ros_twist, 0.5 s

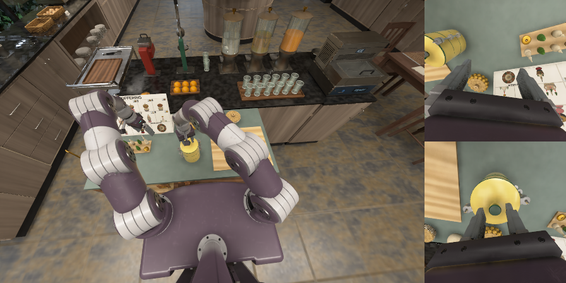R 462 99 199, 1 -1 -100, -35 94 -2, 42. L 523 342 255, 0 -18 -98, 46 87 -16, 94. Base. Camera 11 -4 942, 51 -5 -86, -10 -100 0

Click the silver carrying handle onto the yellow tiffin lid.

right_twist: {linear: {x: 0.001, y: 0.001, z: 0.022}, angular: {x: 0.00, y: 0.00, z: 0.00}}
right_gripper: {position: 0.042}
left_twist: {linear: {x: 0.000, y: 0.000, z: 0.000}, angular: {x: 0.00, y: 0.00, z: 0.00}}
left_gripper: {position: 0.094}
cmd_vel: {linear: {x: 0.000, y: 0.000}, angular: {z: 0.000}}
